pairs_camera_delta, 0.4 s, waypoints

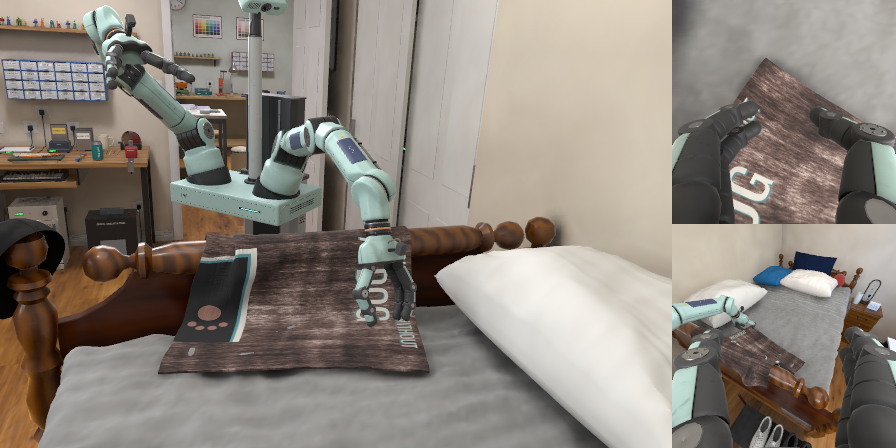R -432 -344 1175, 61 61 -50, -73 19 -66, 152, tips 0 -92 177, 15 91 178, -15 91 178. L 114 202 1132, 10 99 -7, -80 4 -60, 66, tips 0 45 177, 15 -43 179, -15 -43 179. Camera 1526, 5 -95 -32

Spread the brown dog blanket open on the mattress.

R: position x=+0 y=+0 z=+0 thumb thumb_x=+0 thumb_y=+0 thumb_z=+0 index index_x=+0 index_y=-1 index_z=+0 middle middle_x=+0 middle_y=+0 middle_z=+0 | L: position x=+47 y=+23 z=+15 rotation rx=-1.1 ry=-7.4 rz=-1.6 grip=-1 thumb thumb_x=+0 thumb_y=+0 thumb_z=+0 index index_x=+0 index_y=+0 index_z=+0 middle middle_x=+0 middle_y=+0 middle_z=+0
